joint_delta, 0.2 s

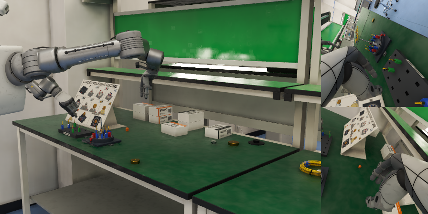R joints 80 85 -81 97 118 -46 -19, 661 -395 242, -5 8 -100, 75 66 2, 40, tips 14 23 134, 26 79 135, 7 79 135, -11 43 71. L joints 84 54 -113 107 1 7 37, 594 38 107, 44 -25 -87, 33 94 -10, 10, tips 16 -32 134, 17 -69 136, 7 -47 80, -11 -43 71. Torso joints 674. Base. Camera -944 -1372 515, 86 47 -18, 48 -88 0

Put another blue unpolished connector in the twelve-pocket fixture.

R500500500499500500499501t500499500i500500500m500500500r500500500 L468533504469491544470499t500501501i500500499m500500500r500500499 B500500500
